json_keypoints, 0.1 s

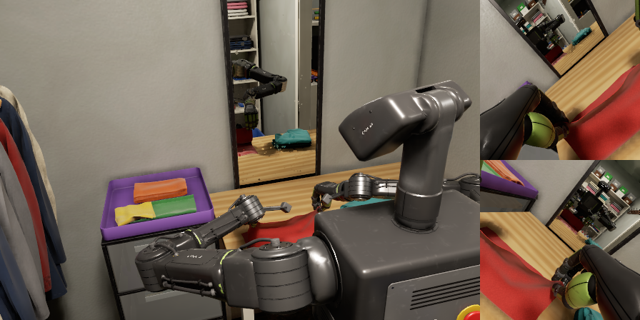R 599 -91 917, 33 9 -94, 91 25 35, 0, tips 14 41 123, 21 54 125, 4 53 124, -13 50 122, -27 52 110. L 586 142 916, 34 -6 -94, -93 15 -34, 0, tips 15 -38 124, 20 -51 126, 4 -47 125, -13 -47 122, -27 -49 110. Base. Camera -412 358 1580, 90 -17 -40, -21 -98 -6
{"right": {"points": [558.7, -102.0, 1029.4, 589.7, -93.3, 913.4, 607.8, -88.4, 920.3], "thumb": [14.4, 41.4, 122.7], "index": [21.4, 53.9, 124.8], "middle": [4.1, 53.1, 124.1], "ring": [-12.7, 49.8, 121.8], "little": [-27.4, 51.9, 109.6]}, "left": {"points": [545.2, 148.6, 1028.7, 576.8, 143.4, 912.6, 595.3, 140.5, 919.5], "thumb": [14.6, -37.8, 124.4], "index": [20.4, -50.5, 125.6], "middle": [4.1, -47.3, 125.4], "ring": [-12.7, -46.8, 121.8], "little": [-27.4, -48.6, 109.6]}, "base": [0.0, 0.0, 0.000]}

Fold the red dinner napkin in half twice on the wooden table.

{"right": {"points": [583.0, -99.3, 1026.7, 605.0, -93.0, 908.5, 623.6, -88.0, 913.9], "thumb": [15.4, 44.6, 121.7], "index": [21.1, 50.9, 123.7], "middle": [4.1, 52.8, 124.0], "little": [-27.4, 51.8, 109.6]}, "left": {"points": [568.0, 148.9, 1025.6, 591.6, 145.0, 907.6, 610.6, 142.2, 913.2], "thumb": [17.1, -55.4, 117.7], "index": [19.6, -38.3, 120.6], "middle": [4.4, -42.2, 122.9], "ring": [-12.7, -47.4, 121.8], "little": [-27.5, -48.6, 109.6]}, "base": [-0.2, 0.0, 0.000]}
